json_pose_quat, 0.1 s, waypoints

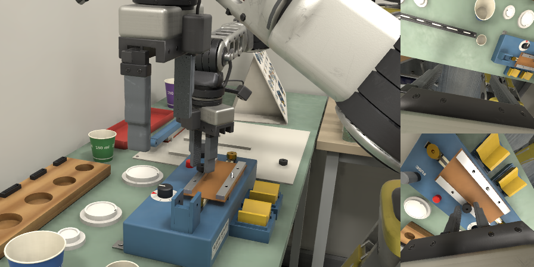R 365 36 919, 0 0 -100, -87 50 0, 29. L 302 394 1112, 0 0 -100, 0 -100 0, 110. Base. Camera 122 837 1261, 28 -90 -32, -95 -31 4
{"right": {"position": [0.365, 0.036, 0.919], "rotation": [0.000, 0.502, -0.865, -0.001], "gripper": 0.029}, "left": {"position": [0.302, 0.394, 1.112], "rotation": [0.000, 1.000, 0.001, 0.000], "gripper": 0.110}, "base": [0.000, 0.000, 0.000]}

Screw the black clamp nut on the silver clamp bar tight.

{"right": {"position": [0.366, 0.035, 0.918], "rotation": [0.000, 0.499, -0.867, -0.001], "gripper": 0.018}, "left": {"position": [0.303, 0.393, 1.112]}, "base": [-0.001, 0.000, 0.000]}
